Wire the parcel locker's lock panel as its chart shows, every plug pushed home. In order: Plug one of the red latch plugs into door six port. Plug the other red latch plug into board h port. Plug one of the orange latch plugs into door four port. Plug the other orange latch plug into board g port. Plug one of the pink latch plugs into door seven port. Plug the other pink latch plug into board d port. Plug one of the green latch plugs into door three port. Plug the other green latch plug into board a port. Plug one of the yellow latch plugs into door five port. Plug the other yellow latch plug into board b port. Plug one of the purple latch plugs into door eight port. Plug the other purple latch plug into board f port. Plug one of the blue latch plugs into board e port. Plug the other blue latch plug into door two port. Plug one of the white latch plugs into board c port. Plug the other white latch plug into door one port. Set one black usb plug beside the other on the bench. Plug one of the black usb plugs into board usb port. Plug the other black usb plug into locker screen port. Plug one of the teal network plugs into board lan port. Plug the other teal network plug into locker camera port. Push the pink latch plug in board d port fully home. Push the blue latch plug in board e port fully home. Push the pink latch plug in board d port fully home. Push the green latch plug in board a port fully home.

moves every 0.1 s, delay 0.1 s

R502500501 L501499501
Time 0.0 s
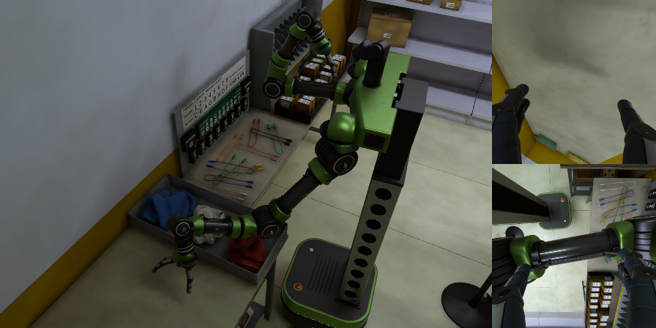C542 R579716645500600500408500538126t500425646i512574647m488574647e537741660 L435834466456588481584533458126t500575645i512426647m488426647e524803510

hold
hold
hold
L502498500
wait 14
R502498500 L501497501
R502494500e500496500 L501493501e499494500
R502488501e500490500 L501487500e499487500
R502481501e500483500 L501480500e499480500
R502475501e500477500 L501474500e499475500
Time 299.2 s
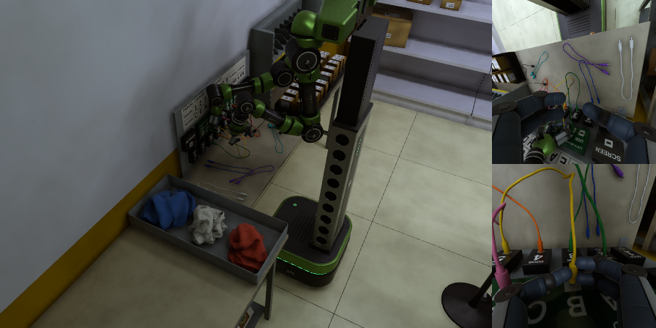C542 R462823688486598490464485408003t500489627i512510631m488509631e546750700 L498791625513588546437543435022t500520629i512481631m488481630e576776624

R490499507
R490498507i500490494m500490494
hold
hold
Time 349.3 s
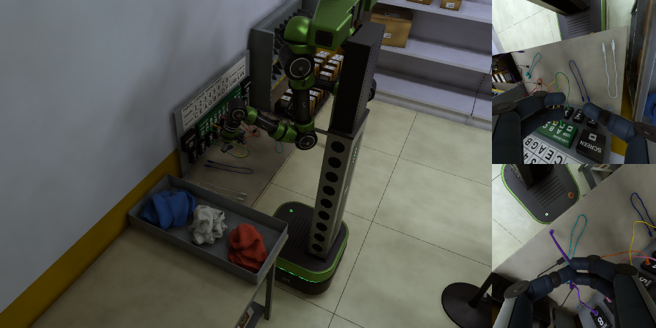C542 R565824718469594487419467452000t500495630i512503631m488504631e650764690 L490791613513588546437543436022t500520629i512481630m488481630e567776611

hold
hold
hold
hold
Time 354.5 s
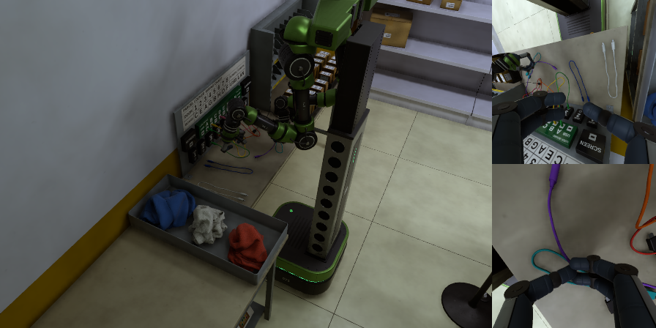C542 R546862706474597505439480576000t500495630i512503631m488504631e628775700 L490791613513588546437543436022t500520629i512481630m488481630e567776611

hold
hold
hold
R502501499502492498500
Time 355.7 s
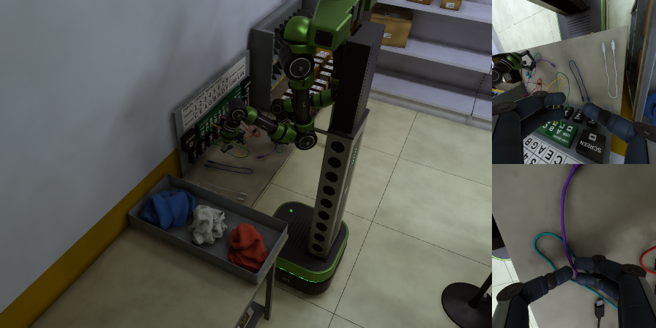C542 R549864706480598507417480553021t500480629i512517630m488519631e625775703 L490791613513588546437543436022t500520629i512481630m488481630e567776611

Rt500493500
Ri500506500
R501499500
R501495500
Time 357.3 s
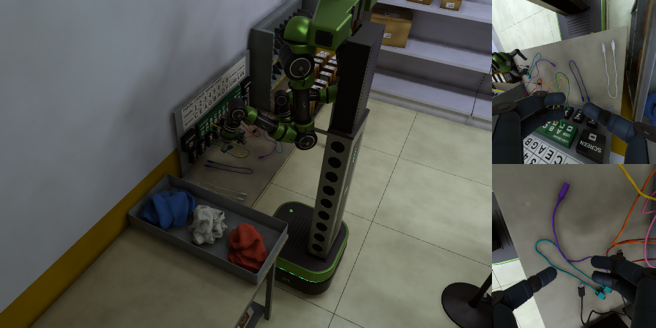C542 R545847703469594513421467552044t500469630i512530630m488530630e634773705 L490791613513588546437543436022t500520629i512481630m488481630e567776611

R501489500500495504500t500508500i500492500m500492500
R502476501498489508500t500502499i500499500m500499500 L501501500500499499500
R504460504497481514500t500505498i500496499m500497499 L504509501501494496500
R507450508496474518500t500505500i500495500m500495500 L507518502502489493500
R511446518498472520500t500504500i500495500m500496500 L511526502503482490500
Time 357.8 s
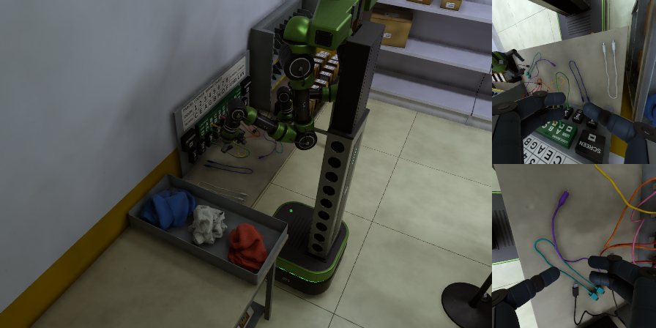C542 R546839704458591506418460542036t500473628i512526630m488527630e641770702 L490792613514587546440545434022t500520629i512481630m488481630e568776611

R515447528499472519500t500504501i500496501m500496501 L512530503503477489500
R508459539501474517500t500503501i500496501m500496501 L512535503501470487500
R489479550502478514500t500501500i500499500m500499500 L508543503499462486500
R473497560504482511500t500506497i500495498m500495498 L502552504496456485500
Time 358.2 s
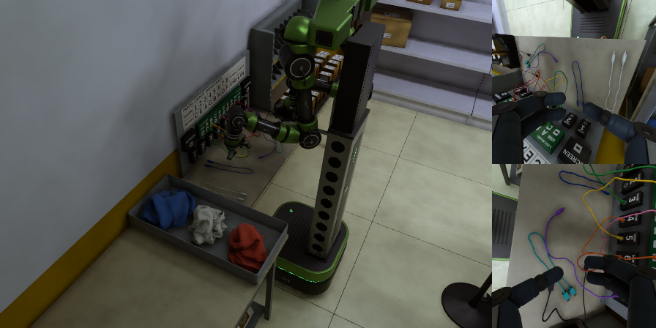C542 R547822715440579487420441514025t500479630i512521631m488522631e642767684 L494804614510584553472554420022t500520629i512481630m488481630e574775612

R465505569504485508500t500501499i500499499m500499499 L497560506491452486500
R478499570506482507500t500504498i500496499m500497499 L495565511484453488500
R506483564510476508500t500499501i500500501m500500501 L499570518477457492500
R533466550514467509500t500502500i500498500m500498500 L512566519473465496500
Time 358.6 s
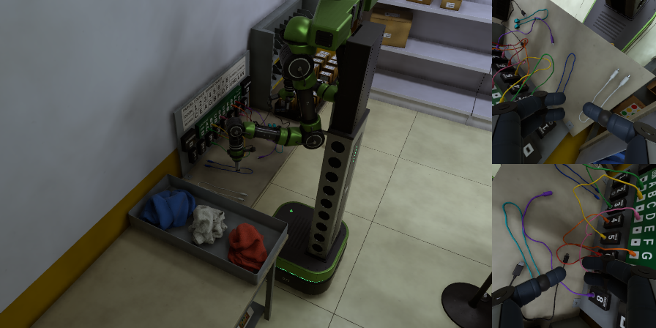C542 R539821737436574478426434494020t500482628i512518630m488519630e622774686 L492825618497591542525542413022t500520629i512481630m488481630e576774608

R549454535518459508500t500498502i500501501m500500501 L533552513474476500500
R553449520520454505500 L547538505476487503500
R551449510522452502500 L549531499479495504500
R544452507523453499500 L540530498481501504500
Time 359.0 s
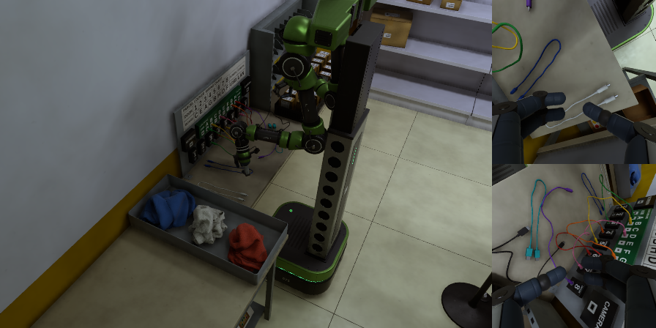C542 R553808745442574465442433454021t500480629i512518630m488519630e615775683 L502840621491598517543519412022t500520629i512481630m488481630e581772595

R536457511522457497500 L527529500484504504500
R527464516520464496500 L515524501488504503500
R519472521516473495500 L507515501
R513480519512482496500
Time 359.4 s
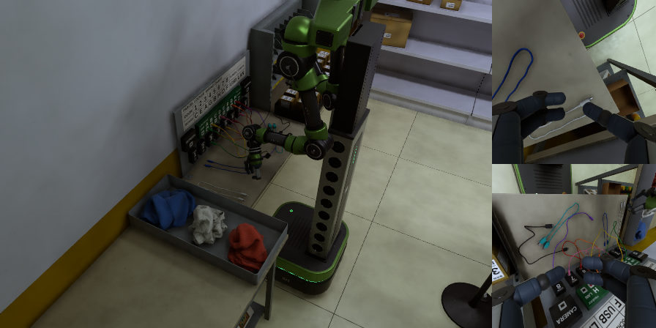C542 R566794750464585462473452417022t500480630i512518631m488519630e612776686 L511849620487599499539504408022t500520629i512481630m488481630e579771587

hold
R504495505
R502498501
hold
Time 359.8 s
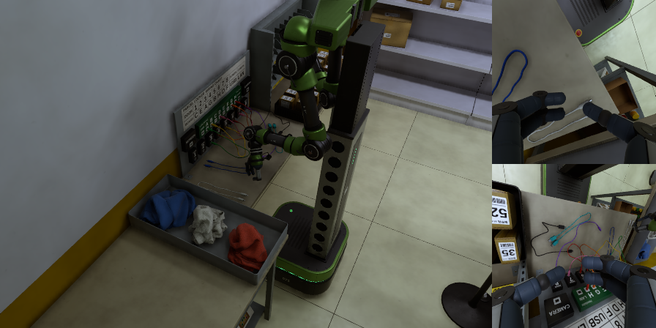C542 R568791754469588465479457412022t500480630i512518631m488519630e610776688 L512850620487599498539503408022t500520629i512481630m488481630e578771587

hold
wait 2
L500500501
hold
hold
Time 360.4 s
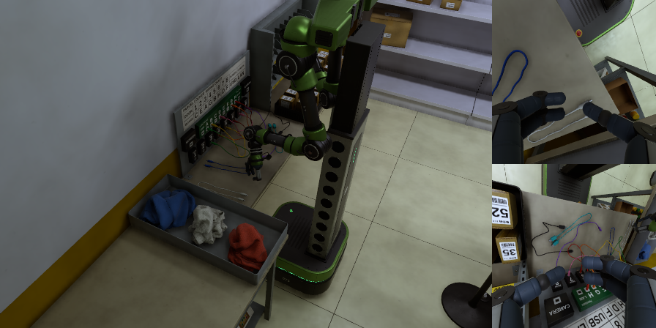C542 R568791754469588465479457412022t500480630i512518631m488519630e610776688 L512850620487599498539504408022t500520629i512481630m488481630e578771587

hold
hold
B500494500
B500484500
B500471501
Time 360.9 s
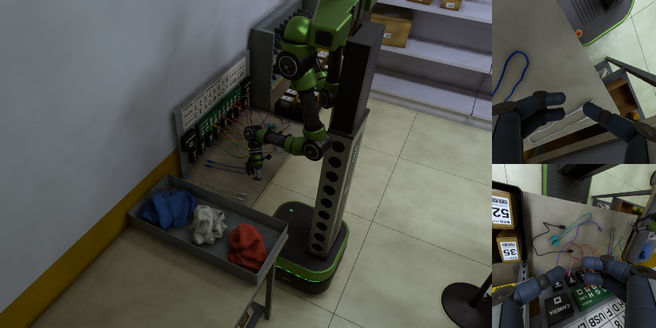C542 R569790756469588465479458412022t500480630i512518631m488519630e612776691 L513850623487599499539504408022t500520629i512481630m488481630e580771590

B500460501
B500451501
R503501504 B500445501
B500441502
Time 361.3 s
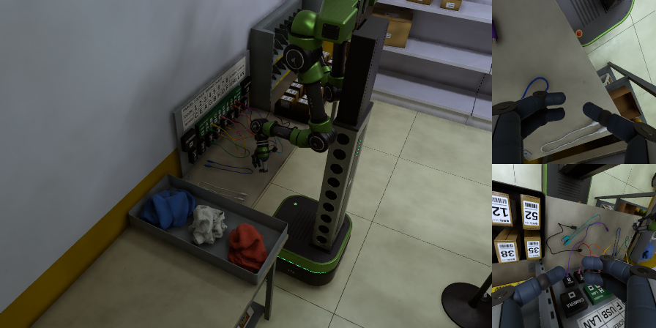C542 R579791774469588465479457412022t500480630i512518631m488519630e621776709 L523850641487599498539504408022t500520629i512481630m488481630e589771607

B501440502
B501443501
B500448501
B500455501
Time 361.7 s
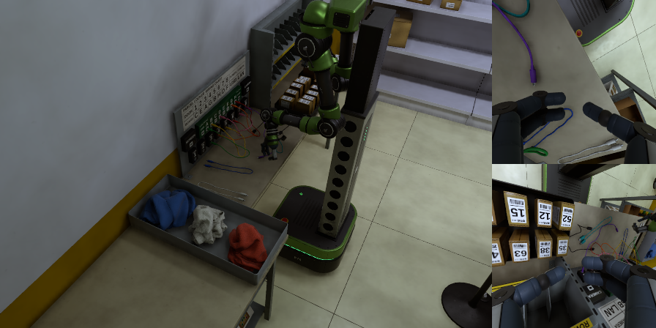C542 R590791797469588464480457412022t500480630i512518631m488519630e633776731 L535850663487599498540503408022t500520629i512481630m488481630e602771630

B500464501
B500476500
B500488500
hold
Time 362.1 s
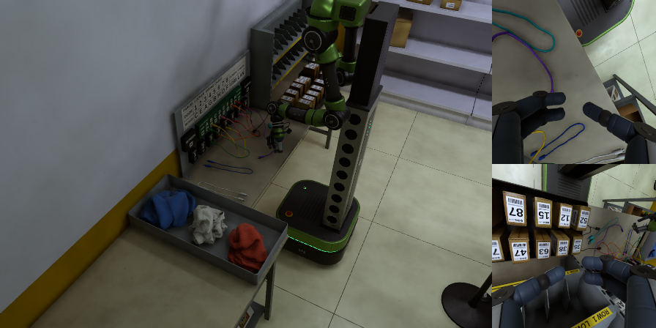C542 R596791807469588464480457412022t500480630i512518631m488519630e639776741 L541850673487599498540503408022t500520629i512481630m488481630e607771640

hold
hold
hold
hold
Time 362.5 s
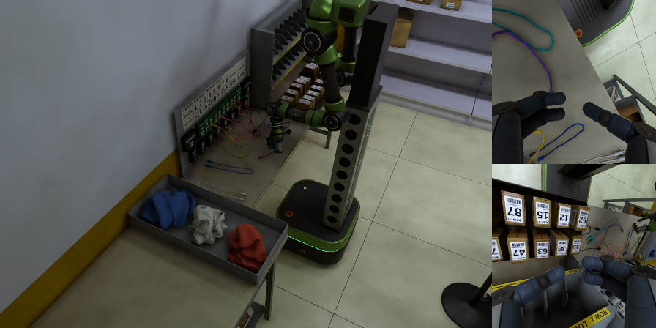C542 R595791805469588465480458412022t500480630i512518631m488519630e638776741 L540850672487599498540504408022t500520629i512481630m488481630e607771639

hold
hold
hold
hold
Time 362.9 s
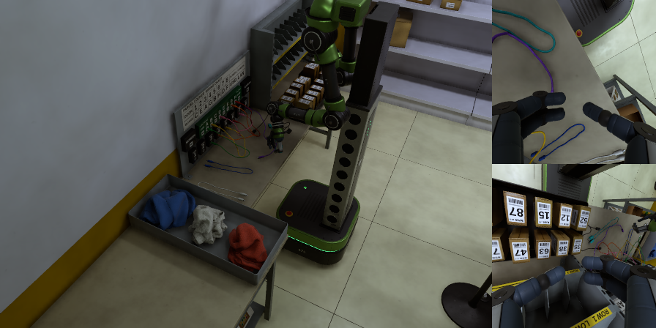C542 R595791806469588464480457412022t500480630i512518631m488519630e638776741 L540850672487599498540504408022t500520629i512481630m488481630e607771640

L493502502
L486504507
L476508512501500501500
L470511515
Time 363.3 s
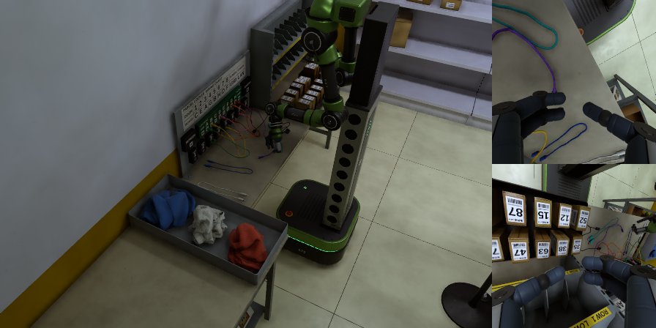C542 R595791806469588465480457412022t500480630i512518631m488519630e638776741 L537851674487599498540504408022t500520629i512481630m488481630e604773642

L466513517501501500500
L467515516500501499500
L475517512
L485518507
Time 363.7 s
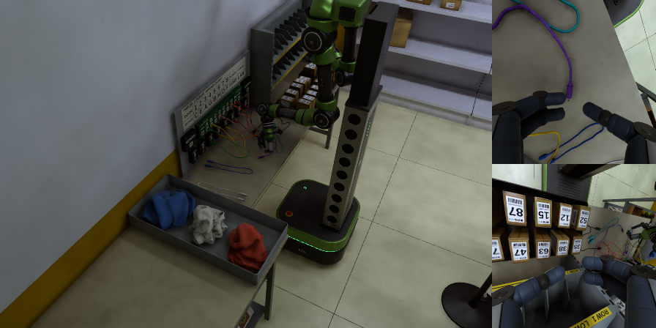C542 R595791806469588464480457412022t500480630i512518631m488519630e638776741 L526856679487599499539504408022t500520629i512481630m488481630e595776650

L494513502
L498507501500500500500
hold
L501500500
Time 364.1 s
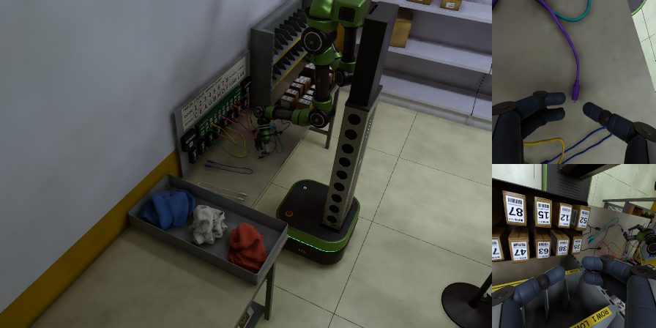C542 R595791806469588464480457412022t500480630i512518631m488519630e638776741 L524860680488599499539504408022t500520629i512481630m488481630e593777652

hold
hold
L502508499
L503516498500501500500
L504522498
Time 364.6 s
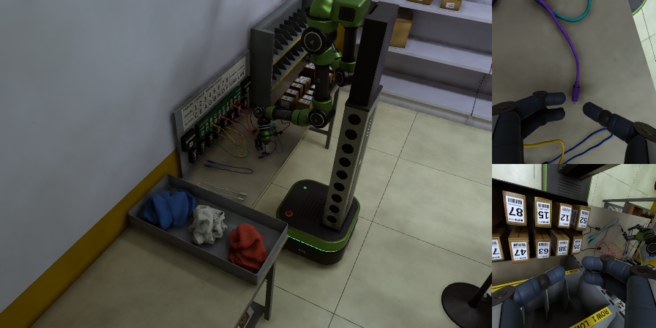C542 R595791806469588464480457412022t500480630i512518631m488519630e638776741 L525862680488599499539504408022t500520629i512481630m488481630e592777652

L503522499
L502519499
L502516499
L501512500
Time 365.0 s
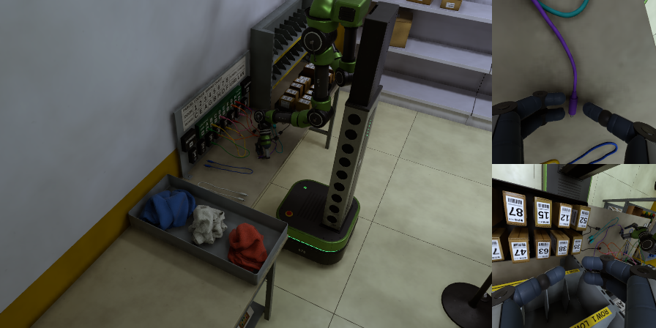C542 R595791806469588464480457412022t500480630i512518631m488519630e638776741 L525869680488599499538503408022t500520629i512481630m488481630e591777653

L501508500
Lt500497501i500504500m500504500
Li500505500
Lm500505500
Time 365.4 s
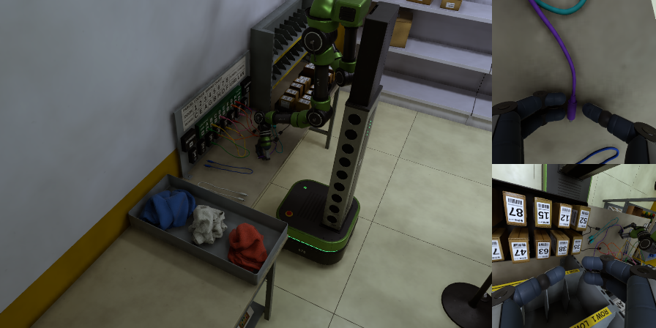C542 R595791806469588464480457412022t500480630i512518631m488519630e638776741 L526869680488599498538503408017t500518628i512483630m488484630e590777653

Lt500497502i500504501m500505501
Lt500497502i500504501m500505500
Li500504501m500505500
Lt500497502i500504501m500505500
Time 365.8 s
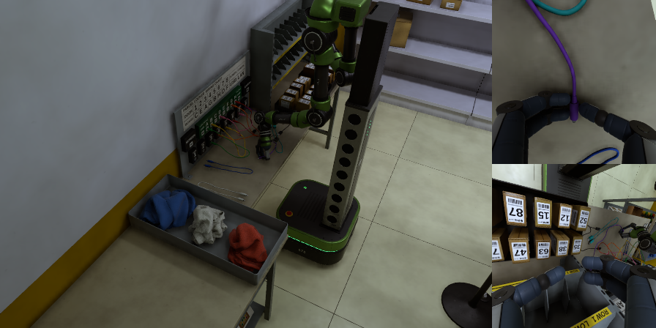C542 R595791806469588464480457412022t500480630i512518631m488519630e638776741 L526869680488599498538503408008t500514628i512488630m488489631e590777653

Lt500502502i500504501m500505500
Lt500500501i500501500m500501499
Lt500496498i500503498m500504497
Lt500491495i500506497m500507495
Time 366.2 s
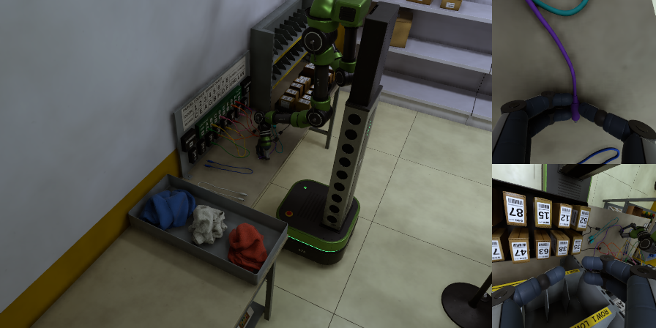C542 R595791806469588464480457412022t500480630i512518631m488519630e638776741 L526869680488599498538503408006t500514628i512490630m488491631e590777653

Lt500490494i500507496m500508495
Li500507497m500508495
L499501499
L499499500t500492496
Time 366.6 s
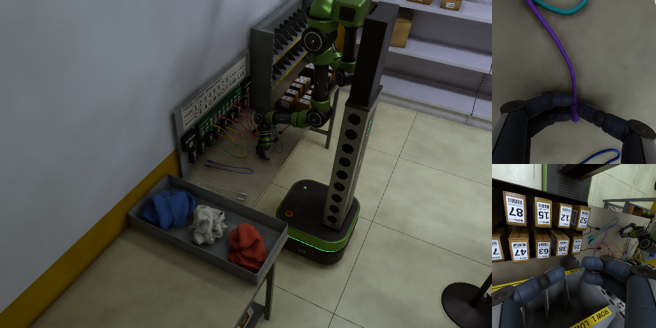C542 R595791806469588464480457412022t500480630i512518631m488519630e638776741 L525870680488599499538504408004t500512626i512490629m488491630e590777653

L498498500
L499496500
L499493500
L501491499t500495498i500505498m500506497
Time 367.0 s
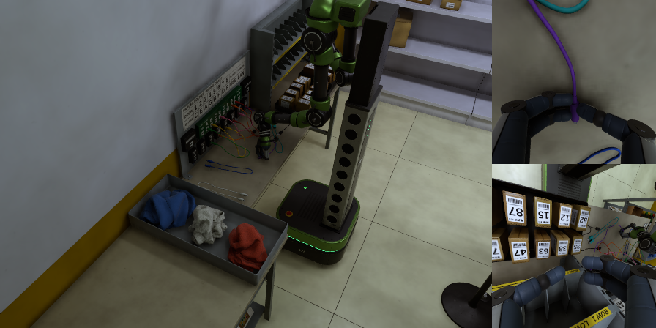C542 R595791806469588464480457412022t500480630i512518631m488519630e638776741 L525868680488599499538504408004t500512626i512490629m488491630e590777653

L501493499
hold
hold
hold
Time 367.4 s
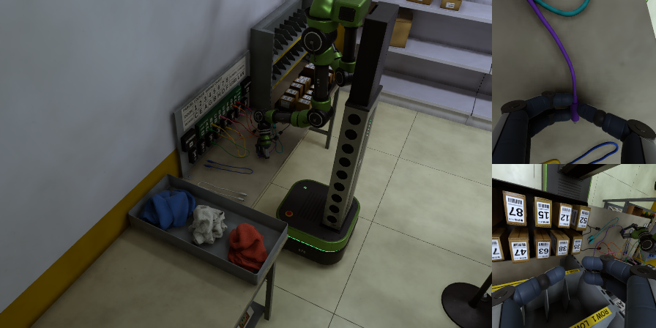C542 R595791806469588464480457412022t500480630i512518631m488519630e638776741 L525867680488599499538504408004t500512627i512490630m488491630e591777653

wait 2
L501490500
L501479500
L501465499502502502500
L500454499504504504500
L500441500508509506500
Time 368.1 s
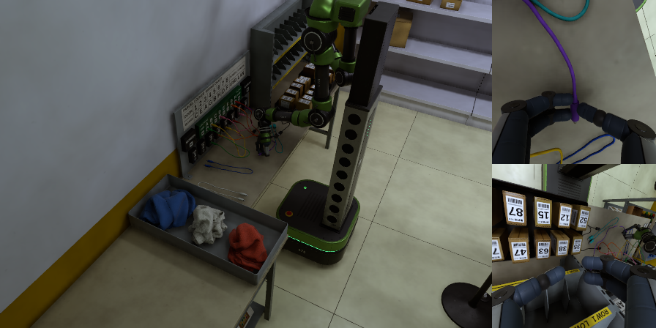C542 R595791806469588464480457412022t500480630i512518631m488519630e638776741 L525860680487599500537505407004t500512627i512490630m488491630e595776650

L498431503510514507500t500493497i500506497m500507496
L494427511511522507500t500492496i500507496m500508496
L488429521510528507500t500491495i500508496m500509495
L479441536507535505500
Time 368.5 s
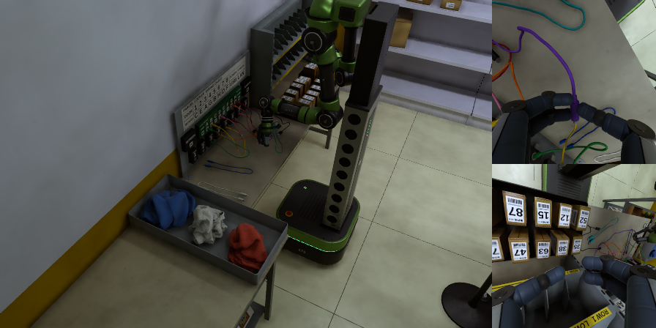C542 R595791806469588464480457412022t500480630i512518631m488519630e638776741 L524838682481597514520518404004t500512627i512490630m488491630e603773645

L471454549504540502500t500491495
L464468560500542500500
L459478565497542498500t500494497i500505497m500507496
L454486564494538497500t500494498m500506497
